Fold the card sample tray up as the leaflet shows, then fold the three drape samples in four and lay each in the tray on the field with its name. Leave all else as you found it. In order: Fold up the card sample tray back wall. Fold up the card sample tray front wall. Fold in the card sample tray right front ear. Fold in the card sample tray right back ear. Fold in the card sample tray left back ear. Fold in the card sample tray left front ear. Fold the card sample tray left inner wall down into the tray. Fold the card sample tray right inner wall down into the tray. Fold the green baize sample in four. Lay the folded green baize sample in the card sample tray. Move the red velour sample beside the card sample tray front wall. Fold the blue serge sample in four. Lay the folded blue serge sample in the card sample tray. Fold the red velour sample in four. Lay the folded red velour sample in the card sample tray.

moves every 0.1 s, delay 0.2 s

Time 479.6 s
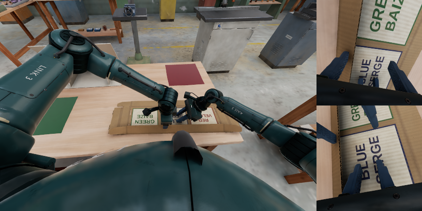C552 R524643333437578498496500600030e599586272 L509636328498597523499477597082e445544321 E510552

L500519512
L500519511
hold
hold
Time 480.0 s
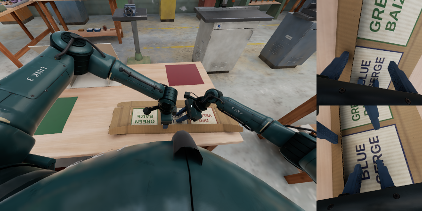C552 R524643333437578498496500600030e599586272 L509637328498598521499479598081e445546321 E510552

hold
hold
hold
hold
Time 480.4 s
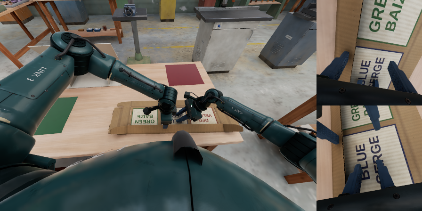C552 R524643333437578498496500600030e599586272 L509638329498598521499479598081e445546321 E510552

hold
hold
hold
hold
